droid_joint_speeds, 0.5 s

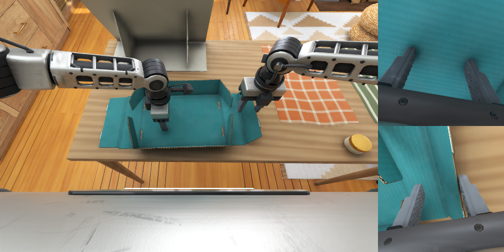R joints 73 49 -99 105 -105 70 -123, 404 -200 61, 0 5 -100, 3 -100 -5, 49. L joints 70 27 -104 96 69 -71 -13, 391 85 15, 0 0 -100, -100 -4 0, 69. Torso joints 450. Base. Head 0 63. Camera 100 0 523, 46 0 -89, 0 -100 0

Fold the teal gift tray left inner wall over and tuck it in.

[0.00, 0.00, 0.00, 0.01, 0.00, 0.00, 0.01, 0.61, 0.00, 0.00, 0.00, 0.00, 0.00, 0.00, 0.00, 0.37, 0.000, 0.000, 0.000, 0.000, 0.00, 0.00]
